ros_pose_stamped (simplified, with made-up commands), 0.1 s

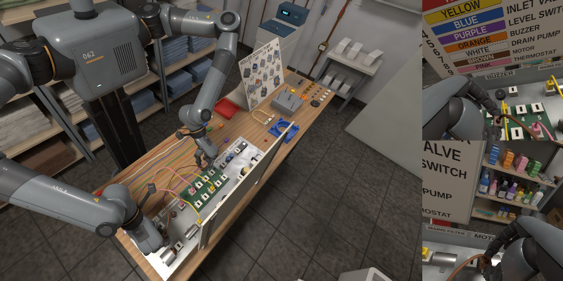R 616 -233 139, 3 30 -95, 94 -32 -8, 1, tips 14 34 123, 24 58 125, 6 45 63, -14 43 57. L 532 45 138, 4 -33 -94, -94 -33 8, 1, tips 13 -33 123, 24 -58 124, 6 -45 63, -14 -43 57. Base. Camera 791 -278 858, -36 49 -79, 75 66 8
right_pose: {position: {x: 0.6158, y: -0.2325, z: 0.1391}, orientation: {x: -0.807, y: -0.570, z: -0.099, w: 0.117}}
right_gripper: {position: 0.0012}
right_thumb: {thumb_x: 0.0142, thumb_y: 0.0337, thumb_z: 0.1229}
right_index: {index_x: 0.0245, index_y: 0.0580, index_z: 0.1246}
right_middle: {middle_x: 0.0056, middle_y: 0.0448, middle_z: 0.0629}
right_ring: {ring_x: -0.0136, ring_y: 0.0429, ring_z: 0.0568}
left_pose: {position: {x: 0.5317, y: 0.0449, z: 0.1378}, orientation: {x: 0.808, y: -0.564, z: 0.113, w: 0.127}}
left_gripper: {position: 0.0014}
left_thumb: {thumb_x: 0.0135, thumb_y: -0.0333, thumb_z: 0.1226}
left_index: {index_x: 0.0244, index_y: -0.0575, index_z: 0.1245}
left_middle: {middle_x: 0.0056, middle_y: -0.0449, middle_z: 0.0629}
left_ring: {ring_x: -0.0136, ring_y: -0.0428, ring_z: 0.0566}
base: {forward: 0.0000, left: 0.0000, turn_left: 0.000}

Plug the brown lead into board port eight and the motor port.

right_pose: {position: {x: 0.6421, y: -0.2248, z: 0.1345}, orientation: {x: -0.798, y: -0.557, z: -0.146, w: 0.180}}
right_gripper: {position: 0.0000}
right_thumb: {thumb_x: 0.0200, thumb_y: 0.0531, thumb_z: 0.1157}
right_index: {index_x: 0.0235, index_y: 0.0382, index_z: 0.1157}
right_middle: {middle_x: 0.0056, middle_y: 0.0448, middle_z: 0.0628}
right_ring: {ring_x: -0.0134, ring_y: 0.0428, ring_z: 0.0571}
left_pose: {position: {x: 0.5461, y: 0.0141, z: 0.1290}, orientation: {x: 0.797, y: -0.552, z: 0.158, w: 0.188}}
left_gripper: {position: 0.0004}
left_thumb: {thumb_x: 0.0189, thumb_y: -0.0511, thumb_z: 0.1167}
left_index: {index_x: 0.0225, index_y: -0.0399, index_z: 0.1165}
left_middle: {middle_x: 0.0056, middle_y: -0.0450, middle_z: 0.0633}
left_ring: {ring_x: -0.0134, ring_y: -0.0423, ring_z: 0.0567}
base: {forward: 0.0001, left: 0.0000, turn_left: 0.000}
